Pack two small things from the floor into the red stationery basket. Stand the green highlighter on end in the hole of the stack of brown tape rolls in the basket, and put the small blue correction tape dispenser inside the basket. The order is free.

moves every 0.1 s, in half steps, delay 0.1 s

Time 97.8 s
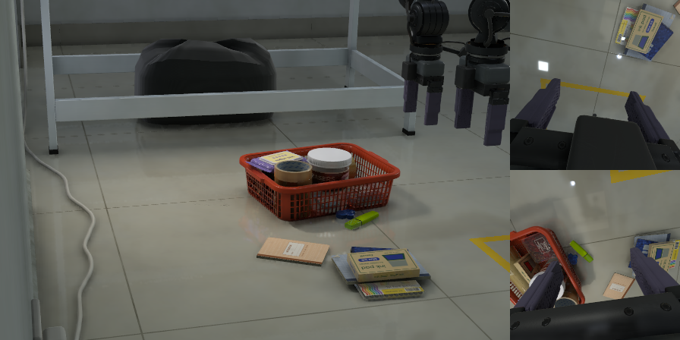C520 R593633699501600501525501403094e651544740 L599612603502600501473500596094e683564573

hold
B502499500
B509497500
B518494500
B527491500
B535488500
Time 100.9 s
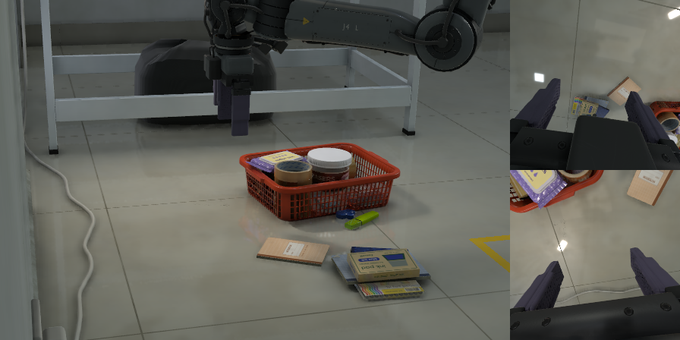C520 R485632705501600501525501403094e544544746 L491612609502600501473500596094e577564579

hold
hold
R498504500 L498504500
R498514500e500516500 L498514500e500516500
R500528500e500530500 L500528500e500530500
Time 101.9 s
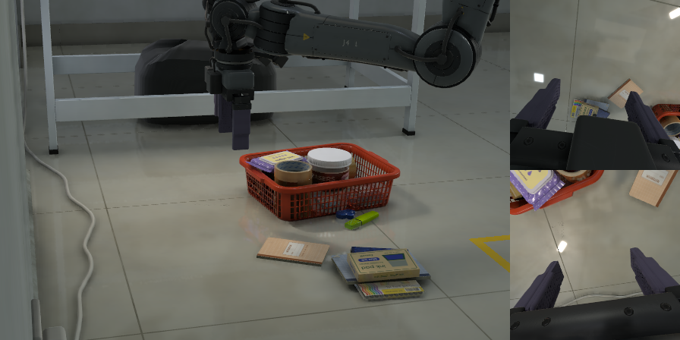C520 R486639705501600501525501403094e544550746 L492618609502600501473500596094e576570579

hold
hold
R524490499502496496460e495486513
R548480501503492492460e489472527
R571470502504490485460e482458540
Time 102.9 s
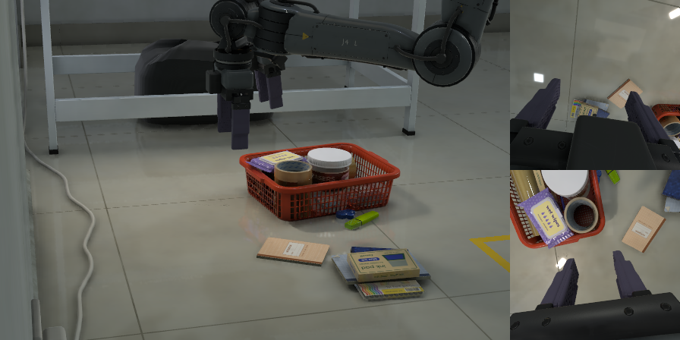C520 R514627706517598508538501408043e538535758 L491618609502600501473500596094e576570579

R589526490506490485500e477496494
R581552489506490483500e480518478
R571574490506488483500e480538464
R561586489508486483500e489556453
R555590492510484483500
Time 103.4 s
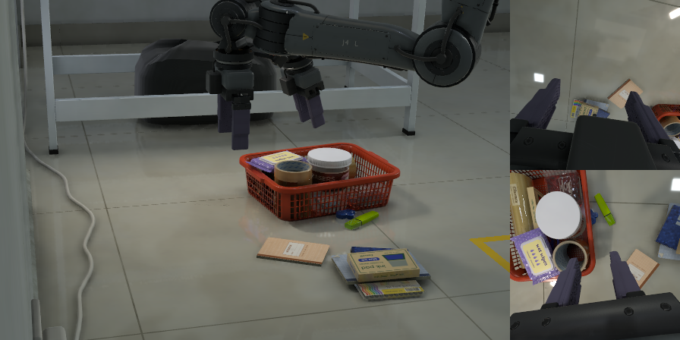C520 R536640704529594517548501412042e532536755 L491618609502600501473500596094e576570579

R552590494512484481500
R550590497512484481500
R548588497514484480500
R544588497516482480500
R538588496516482482500
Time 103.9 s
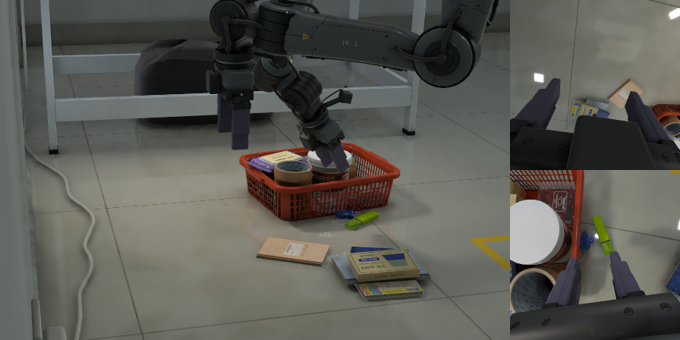C520 R551665703543584534561501421042e533554736 L491618609502600501473500596094e576570579

R532580495514484484500
R528570495513484487500
R520558500513486489500
R514548500511490491500
R508532501508494495500
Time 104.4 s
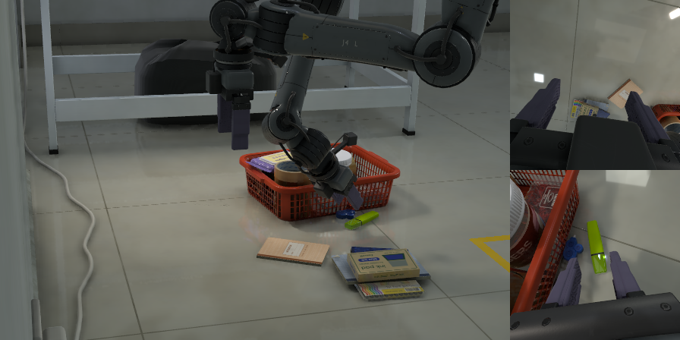C520 R558685702548572550572501431042e535567704 L492618609502600501473500596094e576570579

R502514504
hold
hold
hold
hold
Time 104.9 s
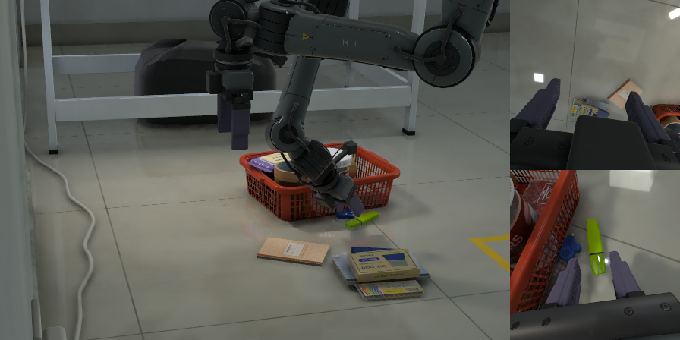C520 R559688702548570553573501432042e536568692 L491618609502600501473500596094e576570579

R502502498
hold
hold
R502510502
R504524504e517502450
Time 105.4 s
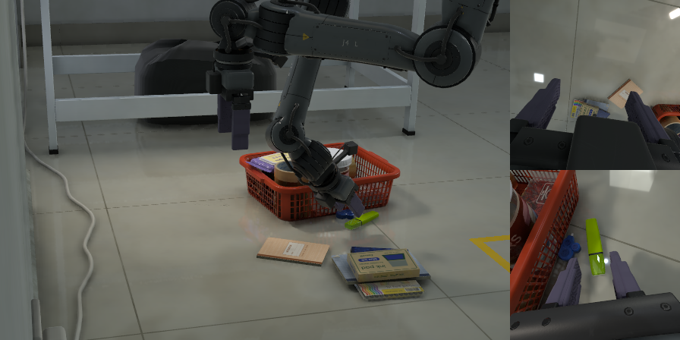C520 R559688702548570553573501432042e536568692 L491618609502600501473500596094e576570579

R506532499e521500431
R510534499500498500500e520500462
R508530499e520504500
R503520508500500500475e518506516
R497512508e514506515
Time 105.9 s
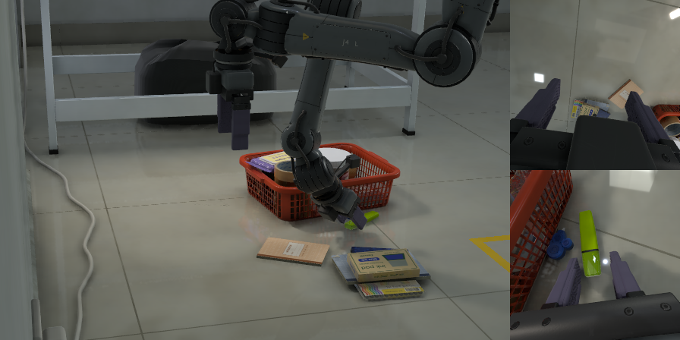C520 R561696702548570553574501432042e541569682 L492618609502600501472500596094e576570579

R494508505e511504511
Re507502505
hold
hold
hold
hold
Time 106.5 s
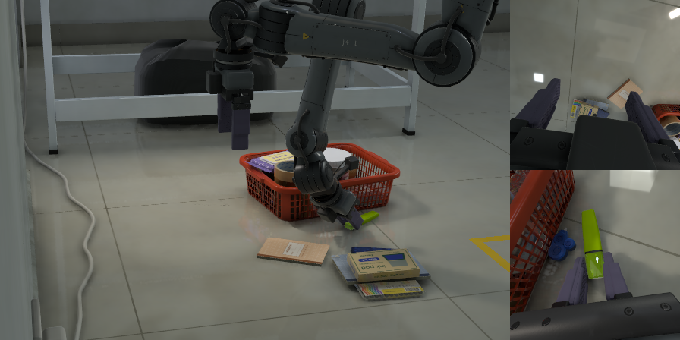C520 R561697703548569553574501432025e543569684 L491618609502600501473500596094e576570579

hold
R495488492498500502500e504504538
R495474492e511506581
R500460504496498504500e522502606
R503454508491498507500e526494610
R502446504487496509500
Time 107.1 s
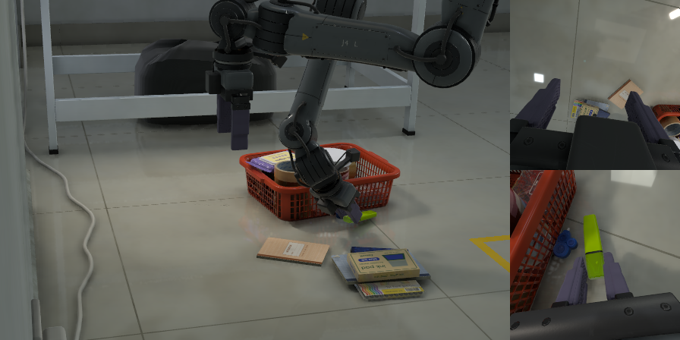C520 R560691702545573552574502433026e546570699 L491618609502600501472500596094e576570579

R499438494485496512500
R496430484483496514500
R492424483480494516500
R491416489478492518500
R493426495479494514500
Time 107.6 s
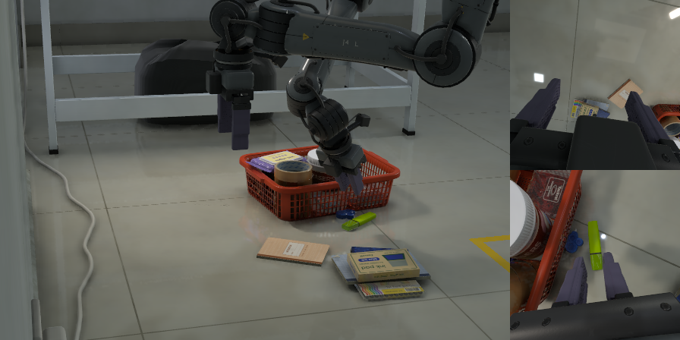C520 R558672699531586540577501437026e555564727 L491618609502600501472500596094e576570579

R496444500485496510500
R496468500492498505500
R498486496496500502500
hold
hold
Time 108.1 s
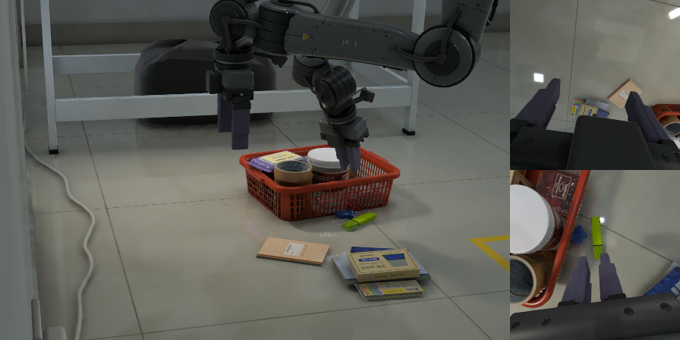C520 R557662699524592532579501438017e558556741 L491618609502600501473500596094e576570579

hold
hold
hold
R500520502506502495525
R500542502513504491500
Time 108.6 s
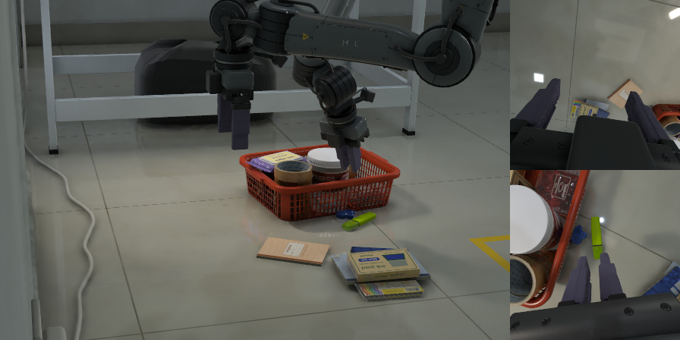C520 R557664699525591534578501438017e557557739 L491618610502600501473500596094e576570579

R498562500519506486500
R498578498522506482500
R500578500524506479500
R500572502522508482500
R503558506517506486500e469520403
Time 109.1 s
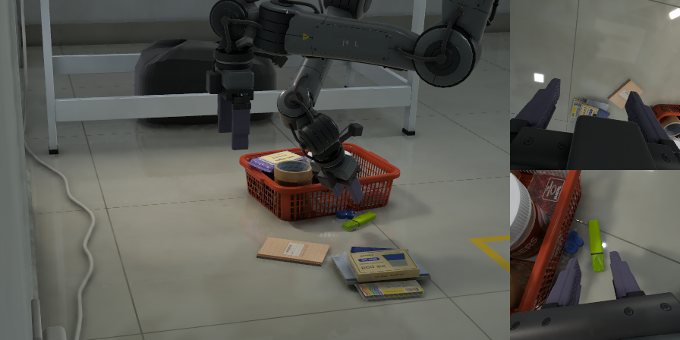C520 R557681700541578547575501434042e552567718 L491618609502600501473500596094e576570579

R503542508513504491500e477510420
R505524508508502495500
R500510504504500498500
hold
hold
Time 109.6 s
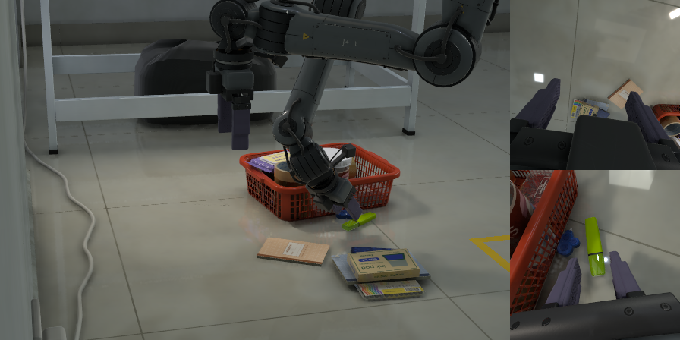C520 R558689700547571552573501432042e545570699 L492618609502600501473500596094e576570579

hold
hold
hold
hold
R507510507
R511520513
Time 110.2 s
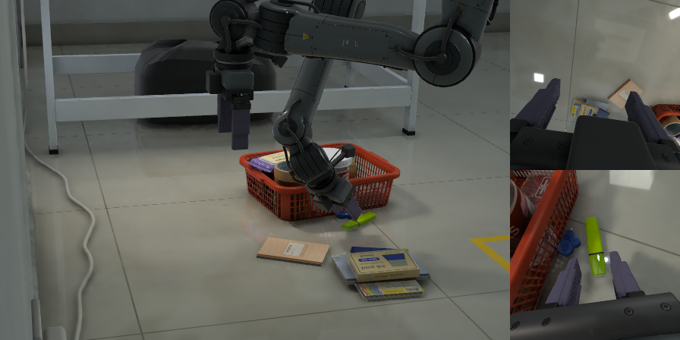C520 R558689701547571552573501432042e545570699 L491618609502600501473500596094e576570579

R509526509
R504530500
R500526496498502502500
R498520496498500502475e496500466
R498512502e500500478
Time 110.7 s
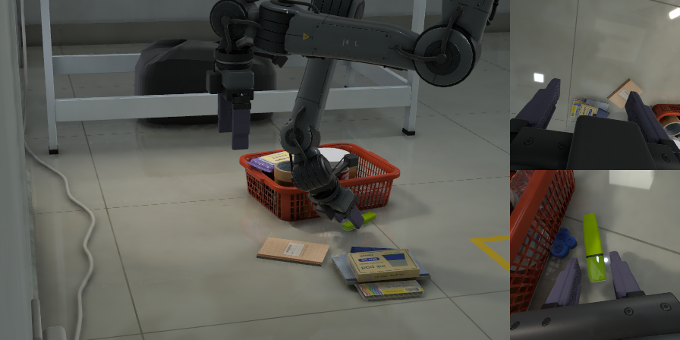C520 R559696702547571552573501431042e543570688 L491618609502600501473500596094e576570579

R500506504e503500490
Re504500500
R504504504500500500500
R504504504
hold
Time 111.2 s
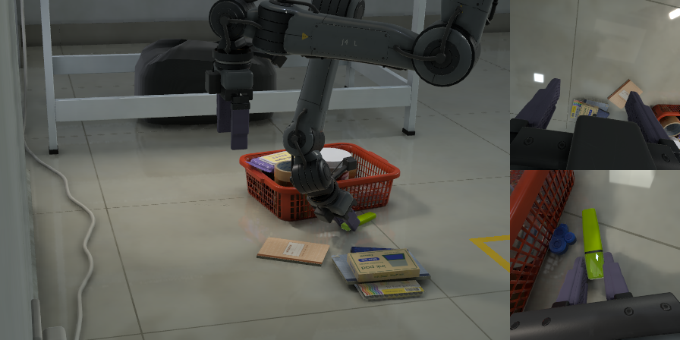C520 R559697702547571552573501432025e543570686 L491618609502600501473500596094e576570579

hold
hold
R504490502e516506551
R502474502496500502500e528508594
R501458506493498507500e532498611
R499446506489498509500e543490614
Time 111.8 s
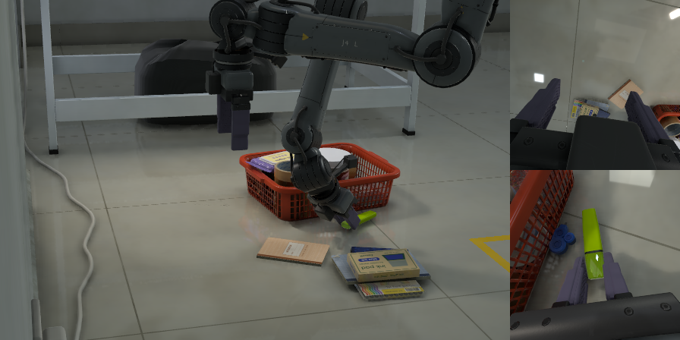C520 R559695701546572551573501432025e546571696 L491618609502600501472500596094e576570579

R496436500485496512500e550482613
R491430493484494516500
R489424489482494516500
R489416487478494517500
R489416489478494517500
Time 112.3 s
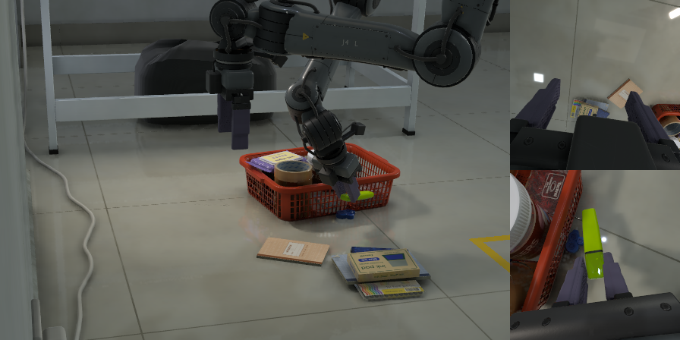C520 R557677700534584542576501435025e559565726 L492618609502600501473500596094e576570579

R494434497483494514500
R498460500491496509500
R500482498
R499496494498500500500
R499500494498500500500
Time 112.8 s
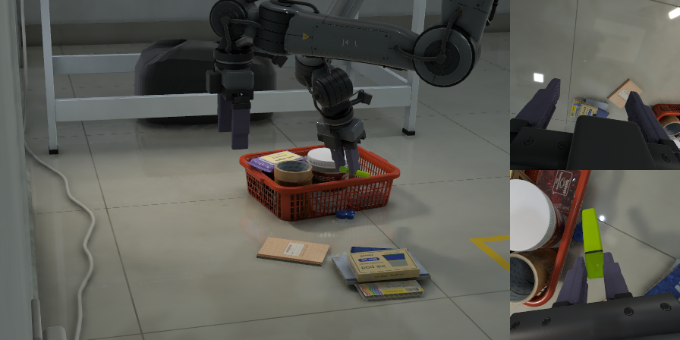C520 R555663699523592531578501438025e563556740 L492618610502600501473500596094e576570579

hold
hold
hold
hold
hold
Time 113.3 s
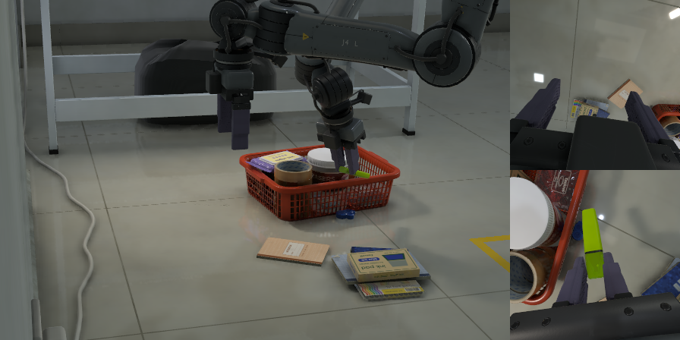C520 R555663699523592531578501438025e563556741 L491618609502600501473500596094e576570579

R491484507494496505500
R480464516489492509500
R467446528483488512500
R455436533479484514500
R448436538475482515500
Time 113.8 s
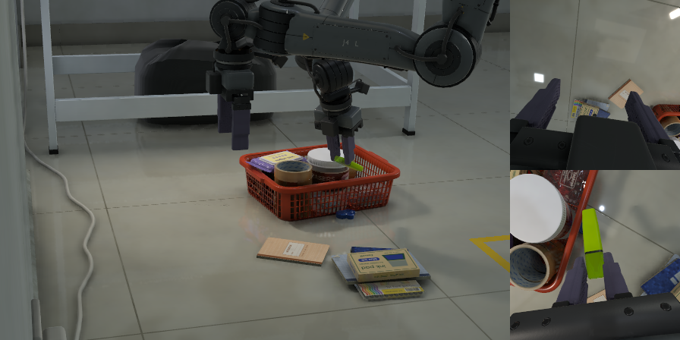C520 R551656701516596525582501442025e560548750 L492618609502600501473500596094e576570579

R446444542473482515500
R444454540471482513500
R446464536471480513500
R451476533471480513500
R457490531469482513500
